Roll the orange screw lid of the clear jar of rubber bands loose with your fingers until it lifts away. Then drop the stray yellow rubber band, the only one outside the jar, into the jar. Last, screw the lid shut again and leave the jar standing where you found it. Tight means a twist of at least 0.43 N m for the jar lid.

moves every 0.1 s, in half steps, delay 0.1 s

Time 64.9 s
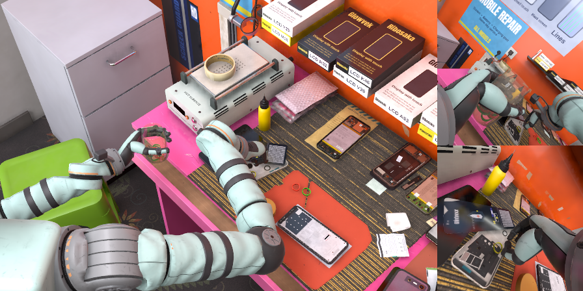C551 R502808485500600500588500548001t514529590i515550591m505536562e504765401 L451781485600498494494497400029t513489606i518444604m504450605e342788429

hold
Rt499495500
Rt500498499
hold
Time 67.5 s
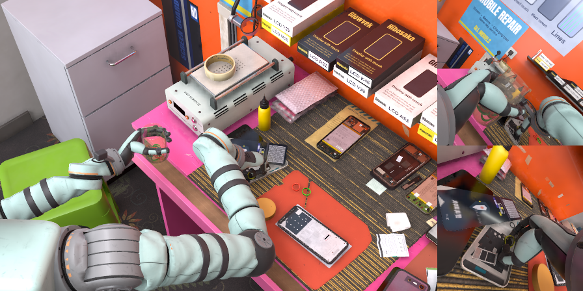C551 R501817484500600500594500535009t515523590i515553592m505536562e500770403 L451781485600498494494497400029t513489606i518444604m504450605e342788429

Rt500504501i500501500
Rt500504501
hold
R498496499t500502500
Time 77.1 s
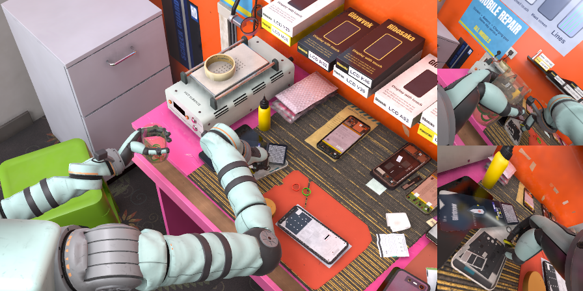C551 R503813484496600498590504544000t515533590i516545591m506536557e503767401 L451781485600498494494497400029t513489606i518444604m504450605e342787429

R498474499
Rm500501499
hold
hold
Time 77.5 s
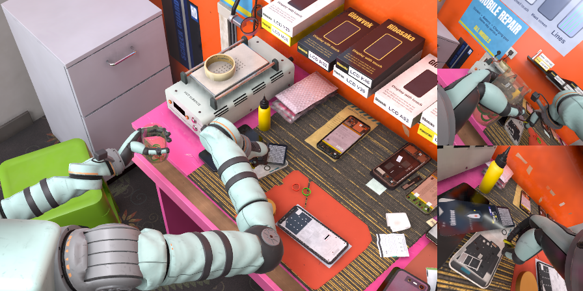C551 R503809484496600498590504544000t515533590i516544591m506537555e503765402 L451781485600498494494497400029t513489606i518444604m504450605e342787429

R469460504496488505500
R440426512494478508500e502476530
R431414515492474507500
R431414515492474507500
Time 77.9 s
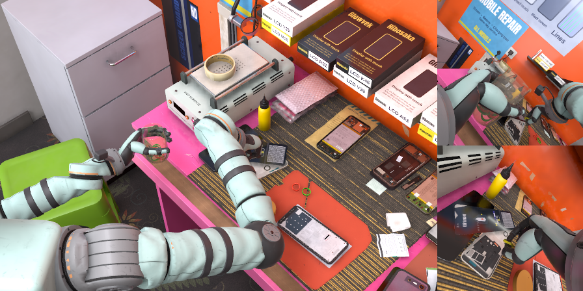C551 R497801486494600496585508551000t515533590i516544591m506537554e504763404 L452781485600498494494497400029t513489606i518444604m504450605e342787429

R431414515493474510500
R431414515493474510500
R431414515492474507500
R429416514492474507500
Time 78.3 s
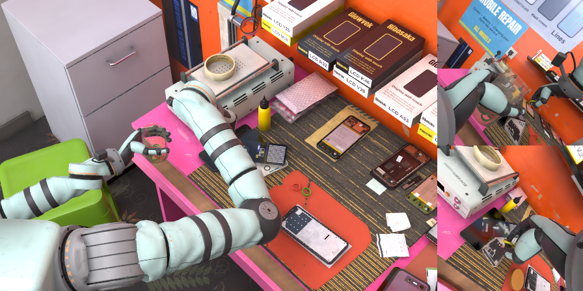C551 R482783489490599489573515566000t515533590i516544591m506537554e503756414 L452781485600498494494497400029t513489606i518444604m504450605e342788429

R423422509493474510500
R415434503493476510500
R406462491494480508500e474476543
R401490482495484506500e472494536
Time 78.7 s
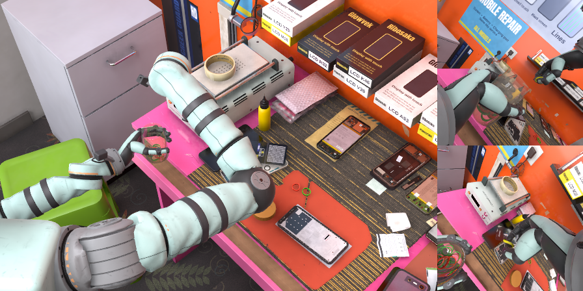C551 R466768491487597481559522578000t515533591i516544591m506537554e500745424 L451781485600498494494497400029t513489606i518444604m504450605e342788429

R416514481498490503500e474510528
R437526484499494502500e477520517
R466518489
R489504494
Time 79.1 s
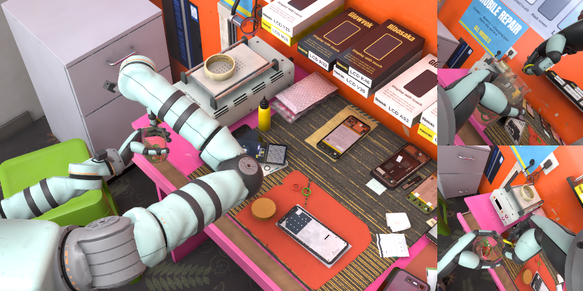C551 R448770487487597478551526582000t515533591i516544591m506537554e494746430 L451781485600498494494497400029t513489606i518444604m504450605e343788429

R497500498499500502500
hold
hold
Rt500503498i500498499
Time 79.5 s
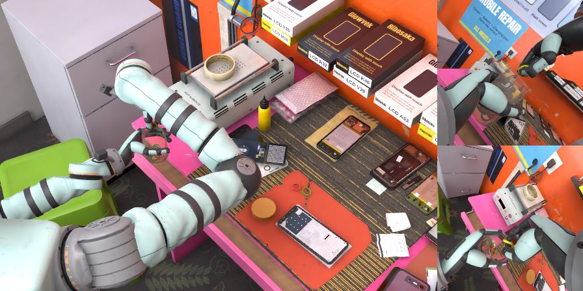C551 R447771487486596477551526582000t515533591i516544591m506537554e494746431 L452781485600498494494497400029t513489606i518444604m504450605e343787429

Rt500501500i500499500
Rt500499500i500501500
Rt500498500
Rt500497500i500503500
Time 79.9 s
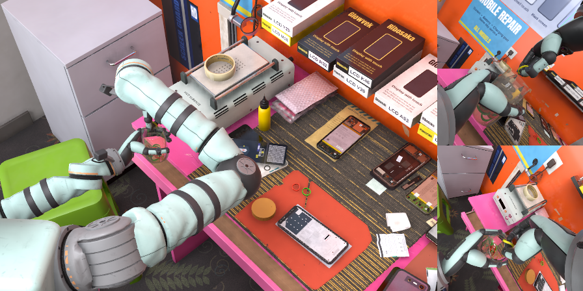C551 R447771487486596477551527582000t515533591i516545592m506537554e494746431 L451781485600498494494497400029t513489606i518444604m504450605e343787429

Rt500495500i499506500m500500502
Rt500490500i499511500m500499505
Rt499488500i498513500m500500505
Rm500500505
